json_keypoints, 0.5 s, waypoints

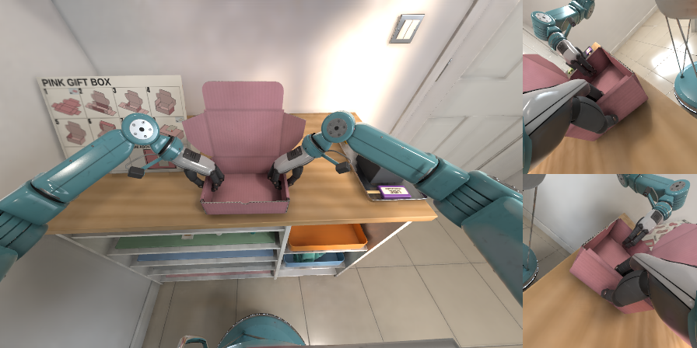R 495 -90 36, 0 0 -100, 4 100 0, 4, tips 16 44 123, 21 62 124, 4 63 121. L 494 143 40, 0 0 -100, 0 100 0, 4, tips 16 -45 122, 20 -63 124, 5 -64 123. Base. Camera 167 -4 452, 67 -3 -74, -4 -100 0
{"right": {"points": [495.5, -89.6, 156.4, 494.8, -101.5, 36.4, 495.6, -77.8, 36.4], "thumb": [15.5, 43.6, 122.7], "index": [21.2, 62.0, 124.2], "middle": [4.2, 62.6, 121.0]}, "left": {"points": [493.8, 143.1, 159.6, 494.3, 154.9, 39.6, 494.3, 131.3, 39.7], "thumb": [15.9, -44.6, 121.8], "index": [20.4, -62.8, 124.0], "middle": [4.7, -63.6, 123.4]}, "base": [0.0, 0.0, 0.000]}

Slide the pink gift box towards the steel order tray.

{"right": {"points": [495.4, -87.8, 164.4, 495.0, -97.6, 44.3, 495.7, -77.6, 44.4], "thumb": [19.4, 67.4, 110.6], "index": [20.6, 49.0, 119.4], "middle": [4.6, 52.3, 115.8]}, "left": {"points": [493.4, 142.8, 164.8, 493.9, 152.4, 44.7, 493.9, 132.4, 44.8], "thumb": [18.9, -68.6, 108.8], "index": [19.9, -49.1, 119.3], "middle": [4.9, -57.4, 121.0]}, "base": [0.1, -0.6, 0.000]}
